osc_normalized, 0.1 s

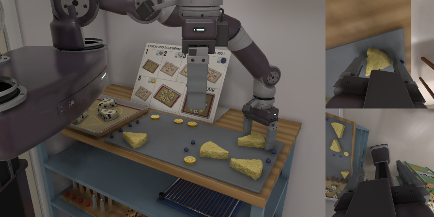R 348 -33 325, 0 0 -100, 0 -100 0, 94. L 562 369 27, -1 0 -100, 61 -79 0, 84. Base. Camera 342 -503 480, -10 92 -37, 99 11 -1

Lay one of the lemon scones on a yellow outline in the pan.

[0.000, 0.000, 0.000, 0.000, 0.000, 0.000, -1.00, 0.000, 0.000, 0.000, 0.000, 0.000, 0.000, -0.21, 0.000, 0.000, 0.000]
